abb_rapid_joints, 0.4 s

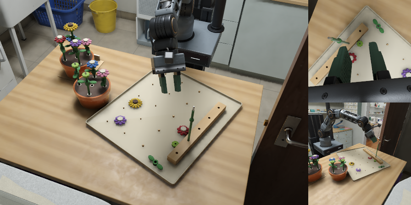R joints -9 36 65 21 44 145, 704 151 251, 53 34 -77, 54 -84 0, 32. Torso joints 509. Base. Camera 1383 331 898, -66 -23 -71, -34 94 2
MoveAbsJ [-9.1,36.1,65.0,21.2,44.1,145.5], vmax, fine, tool0;
g_MoveTo 31.6;
Set_torso [509.3];
Set_base [0.0,0.0,0.0];

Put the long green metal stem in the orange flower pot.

MoveAbsJ [-15.1,43.9,52.0,18.8,50.0,148.5], vmax, fine, tool0;
